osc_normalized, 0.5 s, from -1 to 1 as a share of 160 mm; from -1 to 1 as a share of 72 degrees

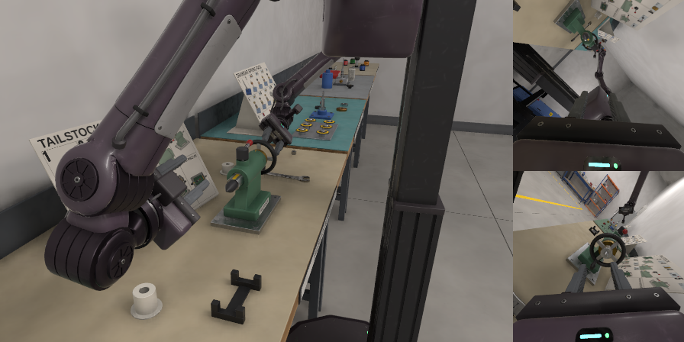R 287 -133 124, -2 98 -20, 63 17 76, 44. L 288 446 270, -9 -100 0, 71 -6 71, 40. Base. Camera 61 931 494, 23 -90 -38, -97 -25 0

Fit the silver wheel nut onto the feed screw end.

[-0.057, -0.425, -0.017, -0.227, -0.110, 0.125, 0.17, 0.000, 0.000, 0.000, 0.000, 0.000, 0.000, 0.28, 0.000, 0.000, 0.000]
